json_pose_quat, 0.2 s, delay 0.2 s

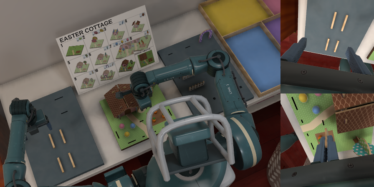R 416 -7 139, 0 -1 -100, 100 0 0, 4. L 451 419 216, 0 0 -100, 1 -100 0, 90. Base. Camera -272 242 1614, 45 -16 -88, -41 -91 -4
{"right": {"position": [0.416, -0.007, 0.139], "rotation": [0.004, 0.706, 0.708, -0.001], "gripper": 0.004}, "left": {"position": [0.451, 0.419, 0.216], "rotation": [0.000, 1.000, 0.003, 0.001], "gripper": 0.090}, "base": [0.000, 0.000, 0.000]}

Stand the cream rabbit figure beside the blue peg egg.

{"right": {"position": [0.407, 0.005, 0.088], "rotation": [0.003, 0.706, 0.708, 0.001], "gripper": 0.000}}
